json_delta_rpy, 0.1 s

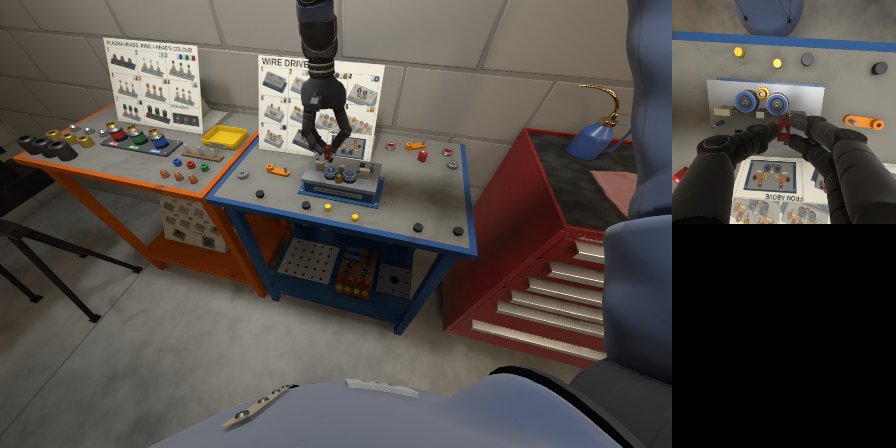R 736 -28 145, -6 -4 -100, 33 94 -5, 10, tips 0 -18 176, 15 16 178, -15 15 178. Base. Camera 133 -9 536, 63 -4 -77, -7 -100 0

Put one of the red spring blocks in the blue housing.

{"arm": {"position": {"x": 5.1, "y": -23.9, "z": -1.6}, "rotation": {"roll": 0.0, "pitch": 0.6, "yaw": -0.5}, "grip": 0.00}}
